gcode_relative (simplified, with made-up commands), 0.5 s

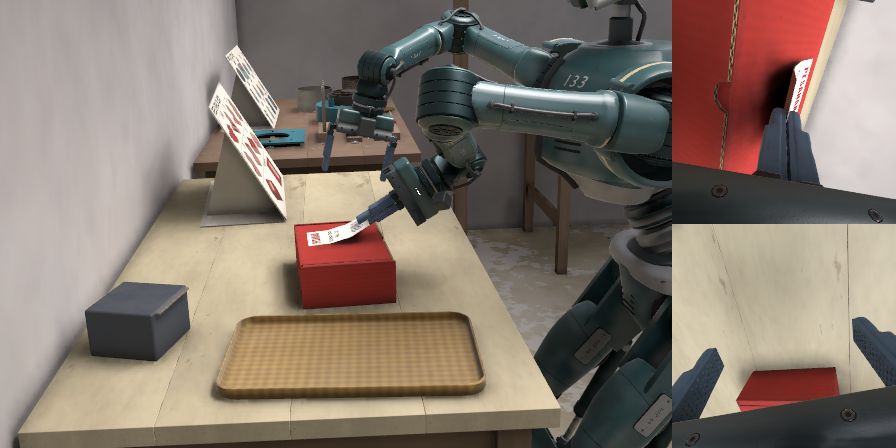R 455 -272 144, 24 0 -97, -97 -1 -24, 110. L 458 -44 106, 87 1 -50, 50 1 87, 0. Base. Camera 579 1367 538, -5 -95 -30, -100 6 -4

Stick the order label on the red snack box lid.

T2 G91 G1 X-2.9 Y0.1 Z-10.8 A0.0 B0.0 C0.0 S15.0
